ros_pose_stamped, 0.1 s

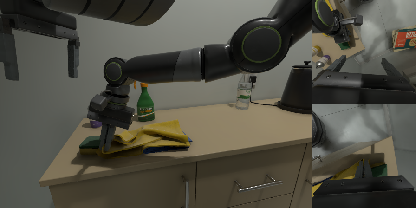R 639 14 57, 22 22 -95, 83 46 30, 3. L 667 103 266, 10 11 -99, -21 97 9, 110. Camera 299 244 286, 55 -79 -29, -83 -56 -4
right_pose: {position: {x: 0.6393, y: 0.0139, z: 0.0573}, orientation: {x: 0.495, y: 0.855, z: 0.151, w: 0.043}}
right_gripper: {position: 0.0034}
left_pose: {position: {x: 0.6671, y: 0.1030, z: 0.2661}, orientation: {x: -0.102, y: 0.992, z: 0.052, w: 0.057}}
left_gripper: {position: 0.1100}

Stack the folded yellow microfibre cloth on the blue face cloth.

right_pose: {position: {x: 0.6546, y: 0.0206, z: 0.0606}, orientation: {x: 0.480, y: 0.856, z: 0.185, w: 0.056}}
right_gripper: {position: 0.0055}
left_pose: {position: {x: 0.6672, y: 0.1030, z: 0.2661}, orientation: {x: -0.102, y: 0.992, z: 0.052, w: 0.057}}
